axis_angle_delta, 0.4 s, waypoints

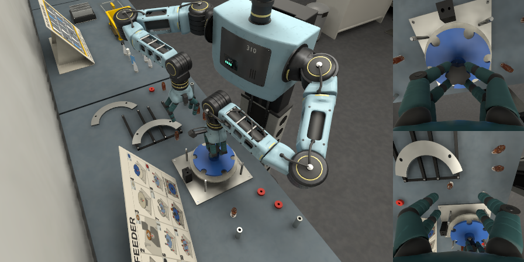R 281 -134 1002, 0 0 -100, -94 34 -1, 69, tips 18 -43 131, 19 43 131, -19 43 131, -19 -43 131. L 304 62 972, 0 1 -100, -49 -87 0, 20, tips 18 17 130, 19 -19 130, -19 -18 131, -19 16 131. Base. Camera 749 446 1753, -45 -48 -76, -72 70 -2

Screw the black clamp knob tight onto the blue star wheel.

right position: 0.0 0.1 0.0; gripper: 7.0; index: 0.0 0.0 0.0; middle: 0.0 0.1 0.0; ring: 0.0 0.0 0.0
left position: 0.1 0.1 -0.4; rotation: -0.77 -0.43 -0.47 0.9; gripper: 0.6; thumb: 0.0 -1.1 -0.4; index: 0.1 1.9 -0.8; middle: 0.1 1.9 -0.8; ring: 0.1 -1.9 -0.8
base: 0.0 -0.1 0.1
